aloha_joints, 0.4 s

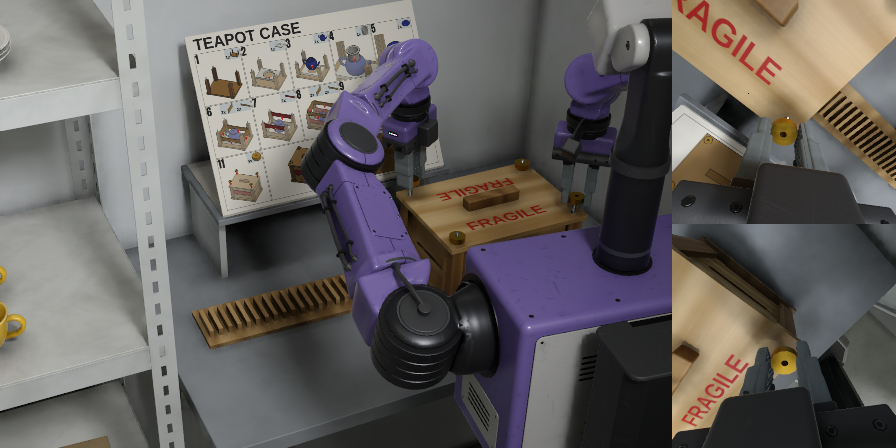R joints 152 12 15 101 -4 -65 72, 505 -203 190, 1 0 -100, -54 -84 0, 26. L joints 110 7 66 51 -29 -98 -74, 632 45 196, 4 -8 -100, -60 79 -9, 26. Torso joints 729. Base. Camera -871 628 1133, 80 -24 -54, -28 -96 1
[1.913, 0.118, 1.149, 0.894, -0.510, -1.710, -1.291, 0.27, 2.660, 0.201, 0.270, 1.771, -0.063, -1.133, 1.252, 0.27, 0.729, 0.000, 0.000, 0.000]

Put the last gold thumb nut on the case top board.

[1.904, 0.118, 1.145, 0.894, -0.518, -1.698, -1.297, 0.00, 2.644, 0.198, 0.268, 1.772, -0.069, -1.115, 1.247, 0.00, 0.729, 0.000, 0.000, 0.000]
